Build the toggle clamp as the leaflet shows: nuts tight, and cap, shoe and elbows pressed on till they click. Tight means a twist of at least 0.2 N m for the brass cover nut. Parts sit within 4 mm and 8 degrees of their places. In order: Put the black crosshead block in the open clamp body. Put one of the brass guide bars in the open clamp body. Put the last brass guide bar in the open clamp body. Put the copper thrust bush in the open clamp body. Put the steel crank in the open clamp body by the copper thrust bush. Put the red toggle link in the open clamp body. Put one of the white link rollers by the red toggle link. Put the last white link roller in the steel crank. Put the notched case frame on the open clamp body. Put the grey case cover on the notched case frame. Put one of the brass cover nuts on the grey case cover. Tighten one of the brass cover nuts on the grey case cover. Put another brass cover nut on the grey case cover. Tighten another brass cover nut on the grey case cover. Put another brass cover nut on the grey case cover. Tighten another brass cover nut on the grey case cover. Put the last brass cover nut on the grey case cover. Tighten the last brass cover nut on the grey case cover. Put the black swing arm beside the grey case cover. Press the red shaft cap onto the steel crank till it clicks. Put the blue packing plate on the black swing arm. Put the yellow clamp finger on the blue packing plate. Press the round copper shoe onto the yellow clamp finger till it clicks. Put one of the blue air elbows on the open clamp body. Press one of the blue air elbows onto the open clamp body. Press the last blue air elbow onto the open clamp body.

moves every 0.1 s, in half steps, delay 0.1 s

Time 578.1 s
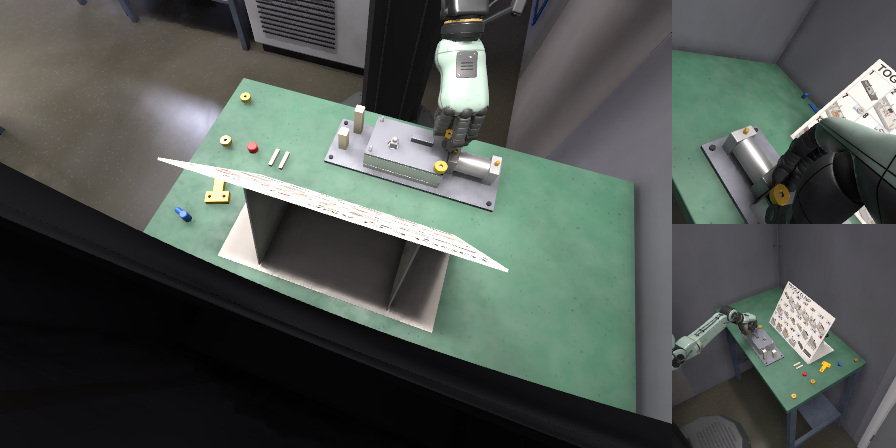C566 R558627356500600497503497400026t519534648i531578650m508578650r487548579e544564472

hold
hold
R500494500t500497500i500503500m500503500
R500488500
R499480502
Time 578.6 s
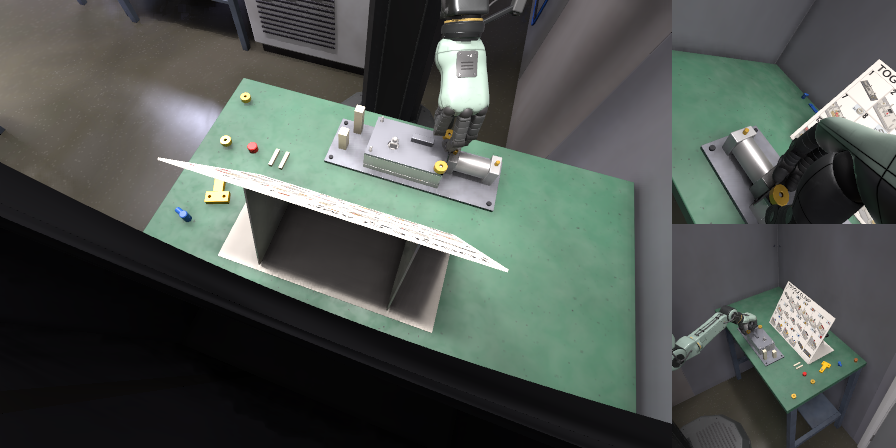C566 R558626356500600497503497400029t519532648i531580650m508580650r487548579e544564472

R497474500
R487474500
R474476501
R453482503501502498500
R434488501
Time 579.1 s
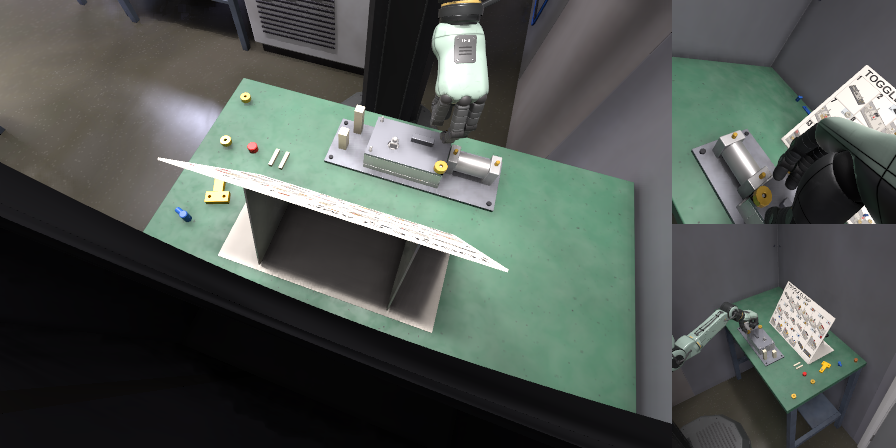C566 R555620356501600497504497400032t519531648i531581650m508581650r487548579e544564473

R424490501502502501500
R420492500502504501500
R417496501
R415498504
R412498504
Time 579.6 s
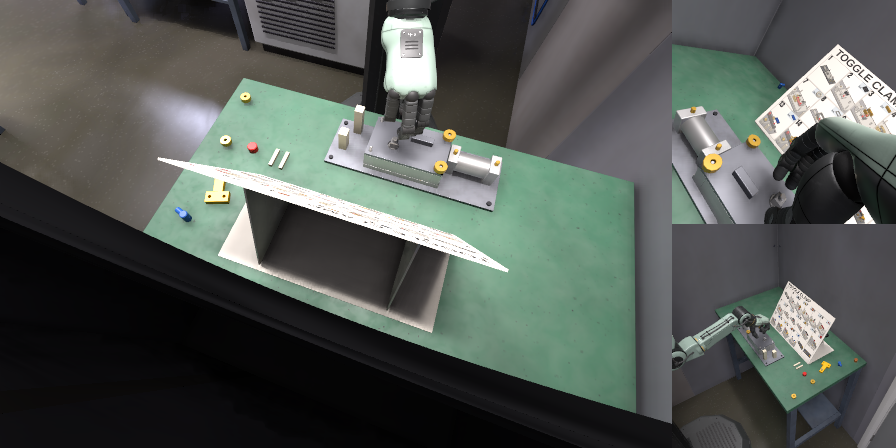C566 R532618356501600498501498400032t519531648i531581650m508581650r487548579e544564471

R409500505
R411502506
R412502507
R414502505
R415504507
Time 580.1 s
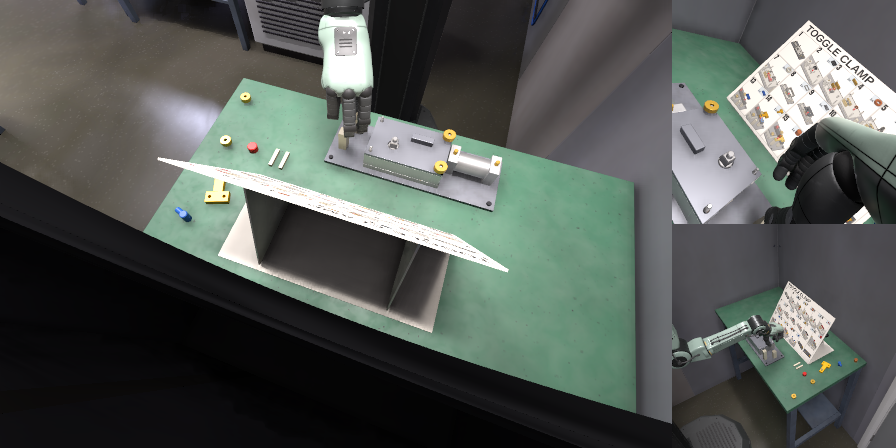C566 R507618358502600497501497400032t519531648i531581650m508581650r487548579e541564466

R414502505
R411502506
R411502506
R412502504
R415508507
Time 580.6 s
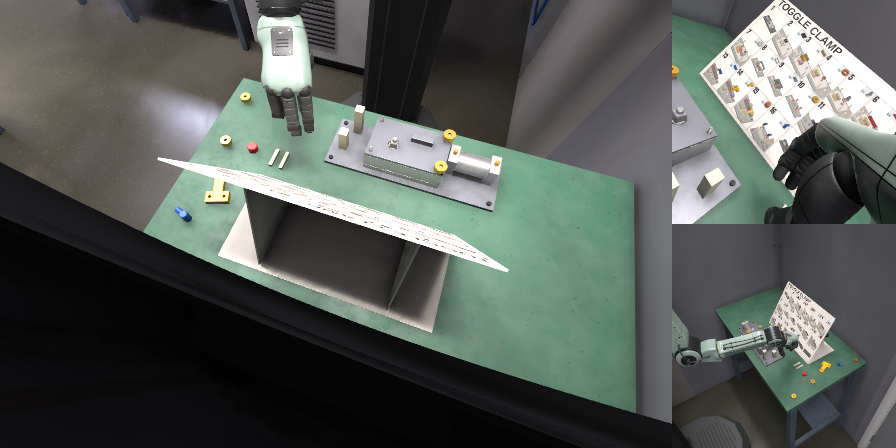C566 R482619360501600497501497400032t519531648i531581650m508581650r487548579e532562458

R417514508
R420516507500498500500
R422518507
R423520510500498503500
R424520511500498503500
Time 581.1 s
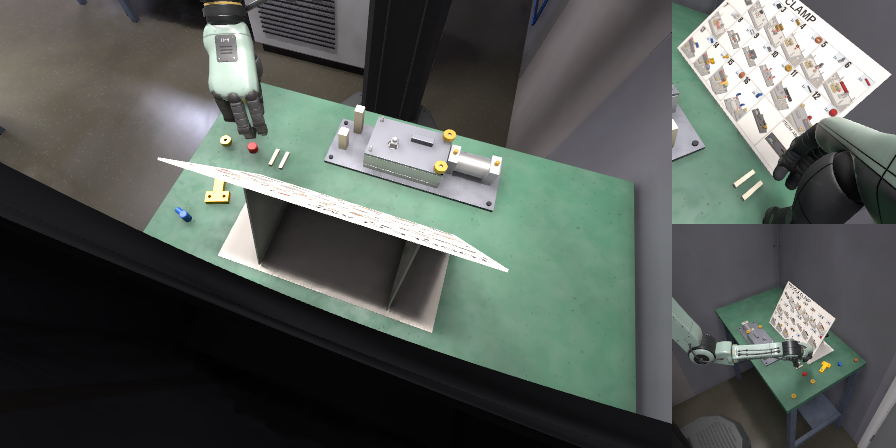C566 R460623362502600497502497400032t519531648i531581650m508581650r487548579e518558450

R427518508
R431516506
R445516507500498500500
R458514506
R474510505
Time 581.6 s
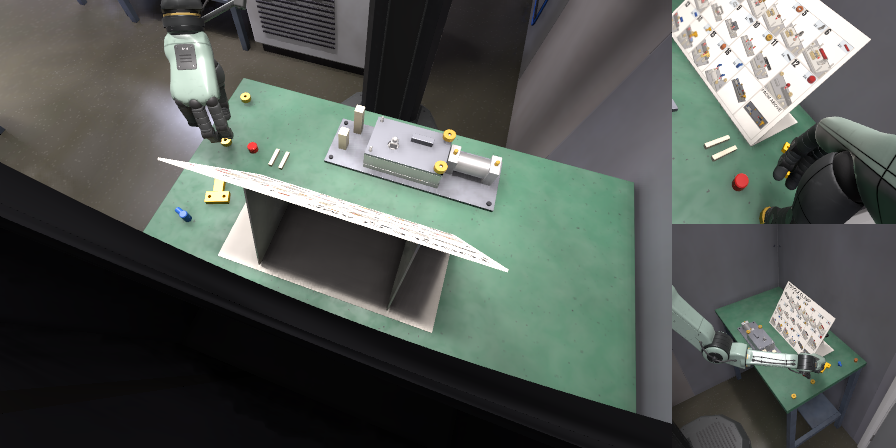C566 R442629364502600497504497400032t519531648i531581650m508581650r487548579e503551443

R486506505500500503500
hold
hold
hold
hold
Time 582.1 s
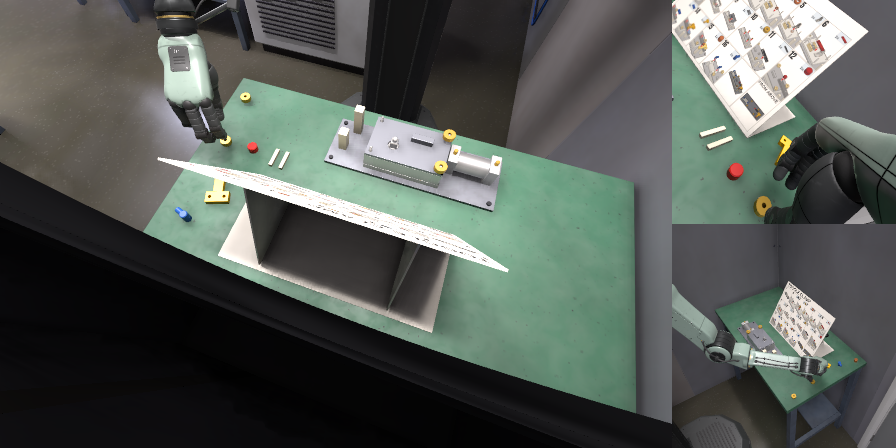C566 R439630365501600498504498400032t519531648i531581650m508581650r487548579e499549442

hold
R500510500e500508500
R500524500e500522500
R502532501e500532500
R500528500e502530501
R500514500e500516500
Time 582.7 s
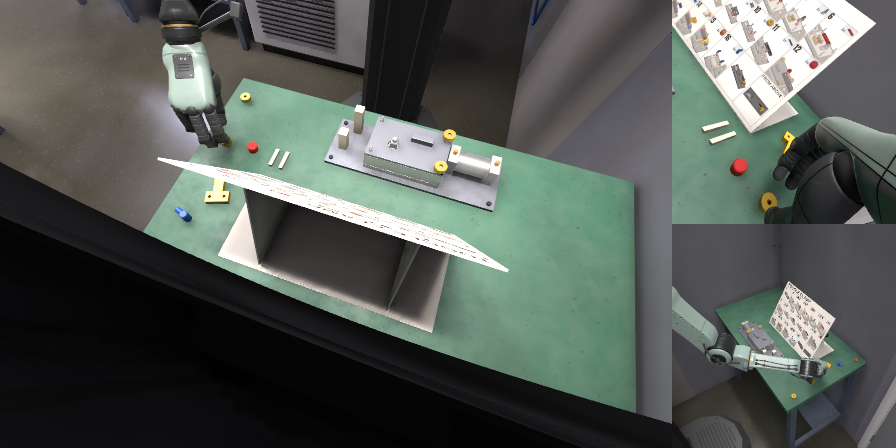C566 R439634365501600498504498400032t519531648i531581650m508581650r487548579e499553442

hold
hold
hold
hold
hold
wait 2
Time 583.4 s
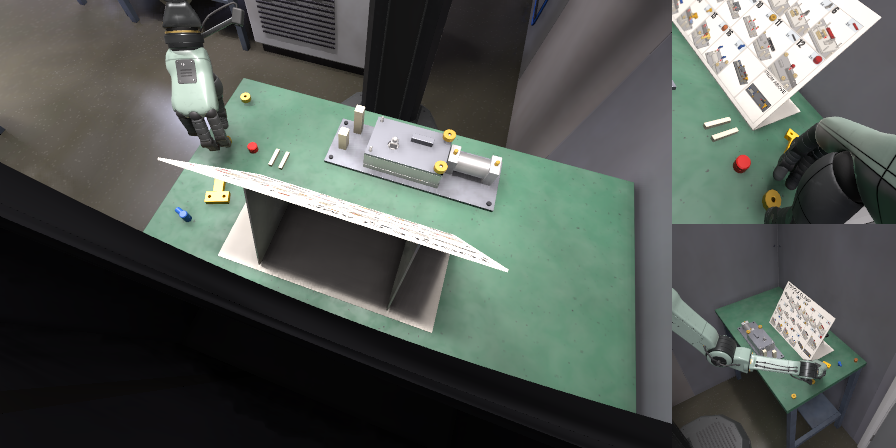C566 R439636365501600498504498400032t519531648i531581650m508581650r487548579e499555442

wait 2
R500502500
R500506500
R500512500
R500514500
R500516500
R500516500497500500500
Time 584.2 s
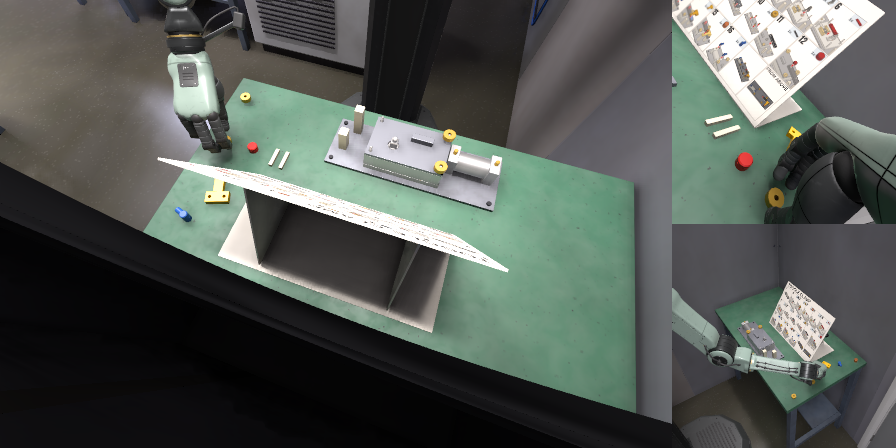C566 R439638365501600498504498400032t519531648i531581650m508581650r487548579e499554442

R500512500
hold
R500502500
hold
hold
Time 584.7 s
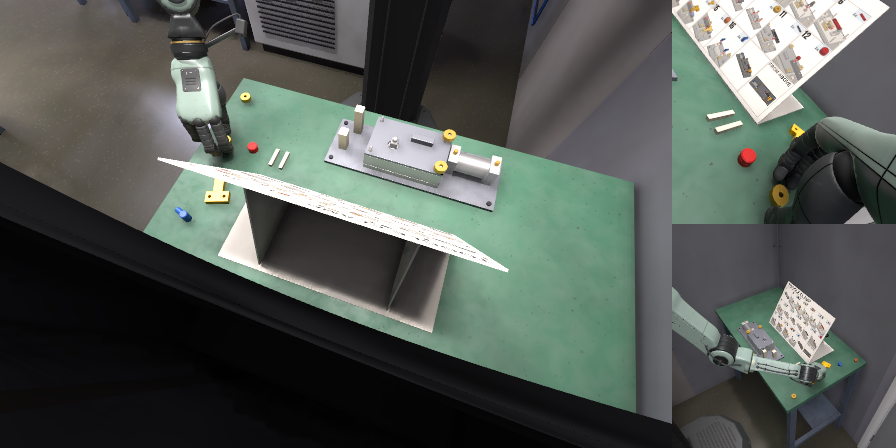C566 R439641365501600496504496400032t519531648i531581650m508581650r487548579e498553441

hold
Rt500503500i500497500m500496500
Rt500505500i500496500m500495500
Ri500496500m500495500
Rt500504500i500495500m500495500
Rt500503500i500495500m500495500
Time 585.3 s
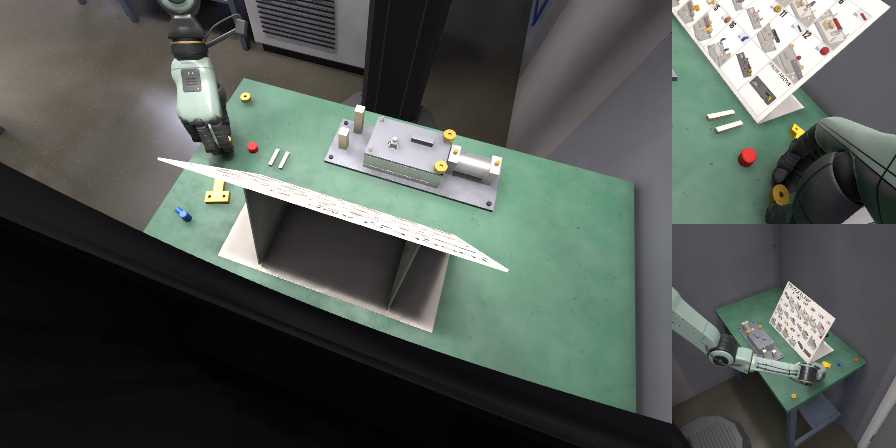C566 R439641365501600496504496400024t519535648i531577650m508577650r487548579e498553441

Rt500503500i500495500m500495500
Rt500499500i500495500m500499499
Rt501503499i500499499m500498498
Rt501512497i499496498m500495497r500500498
Rt502516496i499496498m500493498r500500496
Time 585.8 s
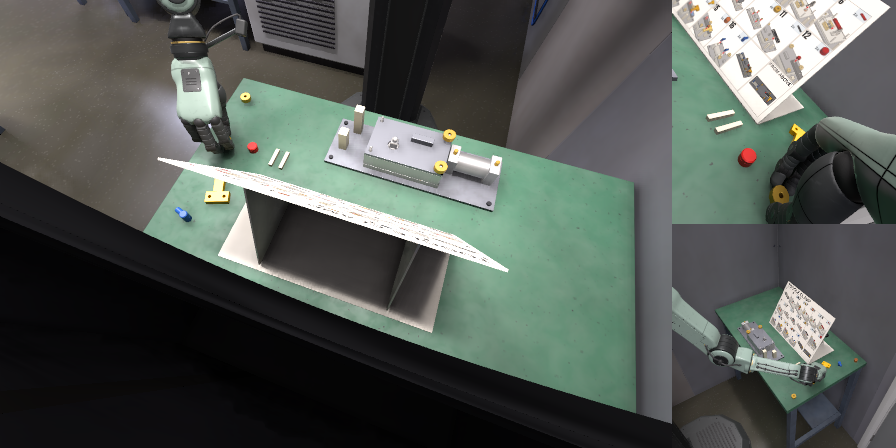C566 R439641365501600496504496400018t519535649i531572650m508573649r487548579e498553441

Rt501514496i499495498
Ri499494499r500500496
Ri499494498r500500497
Ri499493498r500500497
Rm499492497r500501497
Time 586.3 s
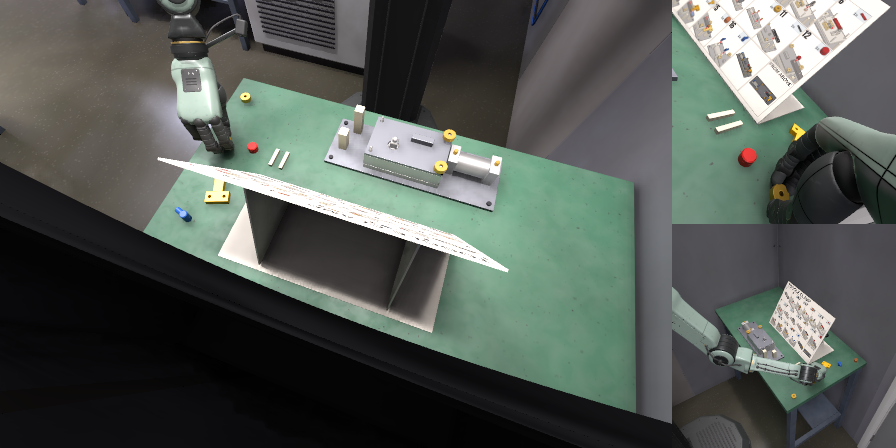C566 R439641365501600496504496400015t520539648i531573650m508573650r487548574e498553441

hold
Rr500501497
hold
Rt500512497m500493497r500501498
hold
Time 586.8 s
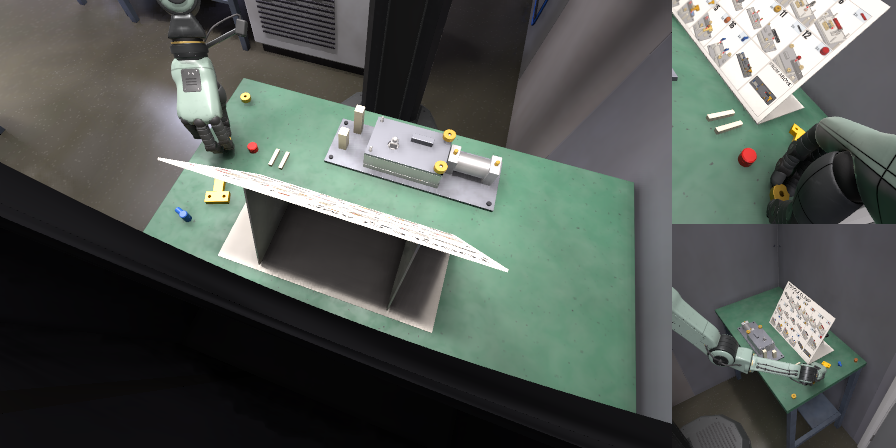C566 R439641365501600496504496400015t520539648i531572650m507572650r487550569e498553441

Rr500502498
hold
hold
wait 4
R500494500
R500488500
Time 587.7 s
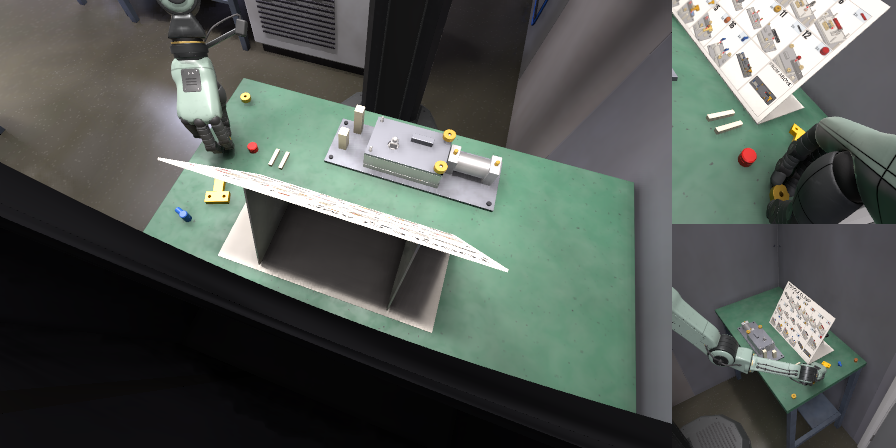C566 R439641365501600496504496400015t520538648i531572650m508572650r487552567e498553441

R502478501500498500500
R503470502
R509466502500494500500
R516466499501488498500t499514496
R524466498501480498500
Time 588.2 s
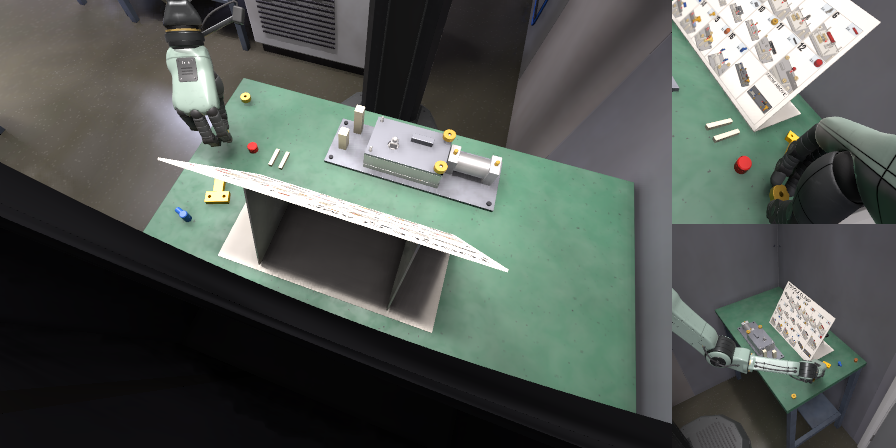C566 R439636365501600496506496400015t520538648i531572650m508572650r487552567e500555443

R535468496500474500500t500516495i498493498m500492497
R544468495500468500500t501518494i498492497m500491496
R548468496501466498500
R546468495501466498500
R546470495501464498500
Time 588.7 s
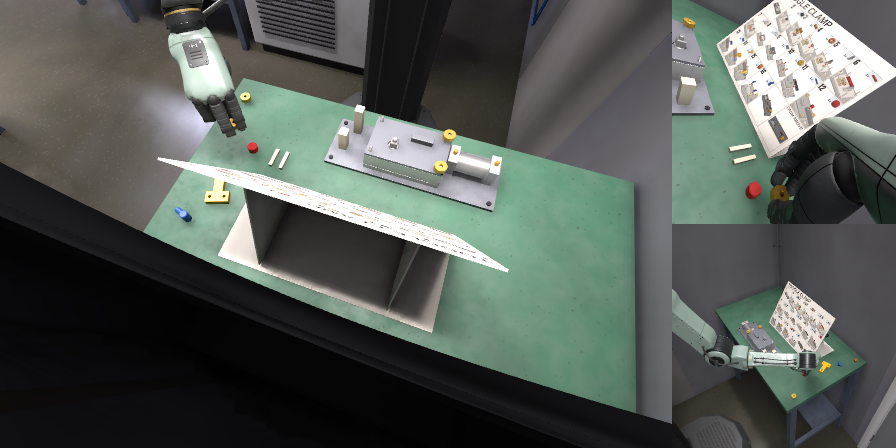C566 R449625364501600497532497405014t519539648i530572649m508572650r487552567e503556442

R546474495501464498500
R546476495500466497500
R549484491500466497500
R548490489500464500500
R550496487501464498500
